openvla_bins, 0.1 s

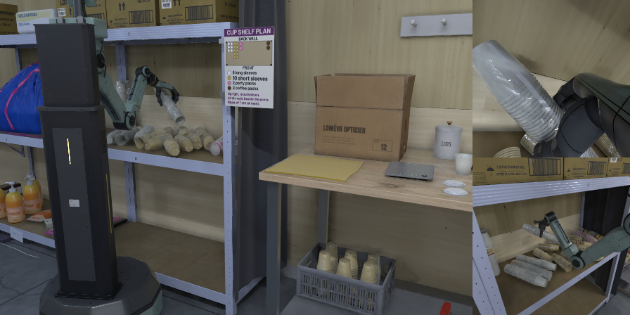R -428 -350 2607, 9 84 54, 83 -36 43, 61, tips 19 13 149, 26 92 150, 5 93 150, -17 90 145. Base. Camera 1326, -1 -97 -23

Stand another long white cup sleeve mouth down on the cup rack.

107 122 132 142 133 138 102 128 128 128 128 128 128 128 128 128 128 128 128 128 128 128
